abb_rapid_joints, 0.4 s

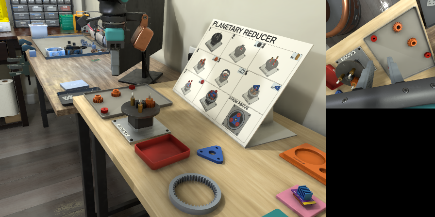R joints -45 -4 106 0 78 56, 455 389 141, 1 -1 -100, 19 98 0, 30. Camera 255 -378 394, 39 81 -43, 91 -41 5
MoveAbsJ [-44.8,-3.8,105.8,-0.5,77.9,55.8], vmax, fine, tool0;
g_MoveTo 29.7;

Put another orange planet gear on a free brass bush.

MoveAbsJ [-52.5,0.5,107.3,-0.3,72.4,75.0], vmax, fine, tool0;
